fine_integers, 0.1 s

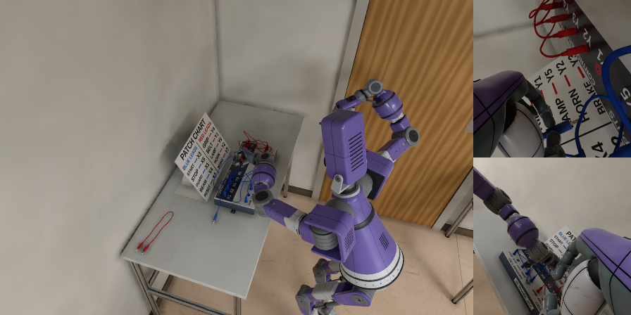R 286 -379 418, 17 21 -96, 58 77 27, 10, tips 18 29 107, 17 65 108, 7 44 74, -10 40 66. L 703 -80 143, 72 56 -41, -62 79 0, 1, tips 19 -34 107, 20 -56 108, 7 -45 63, -11 -43 56. Base. Camera -112 956 1466, 43 -57 -70, -80 -60 -1
28617,-37933,41797,9668,28670,3879,1028,1756,2913,10659,1744,6526,10769,651,4356,7389,-1023,4037,6615,70271,-8011,14341,-6575,19088,4235,81,1895,-3441,10683,1974,-5572,10780,681,-4473,6285,-1071,-4313,5576,0,0,0

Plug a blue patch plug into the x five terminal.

28612,-37969,41779,9671,28670,3894,1065,1681,2884,10654,1735,6467,10767,569,4322,7374,-1039,4031,6551,70294,-7958,13936,-6566,19135,4221,41,1995,-4041,10383,1974,-5072,10480,682,-4475,6278,-1074,-4316,5570,13,-12,-1
